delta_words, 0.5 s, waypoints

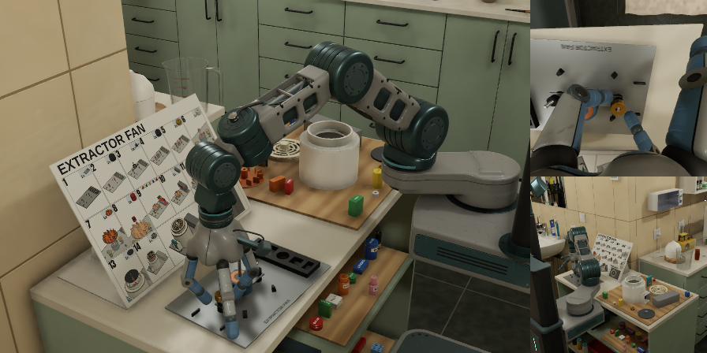R -91 752 945, 1 100 0, -98 1 -22, 33, tips 0 -26 158, 125 0 137, 0 26 157, -124 0 138. Base. Camera 797, -1 47 88, 100 1 0

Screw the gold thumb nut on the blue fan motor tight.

R right 0 tipaway 0 close 15t500508500i501500499m500492500r497500497 B500500500
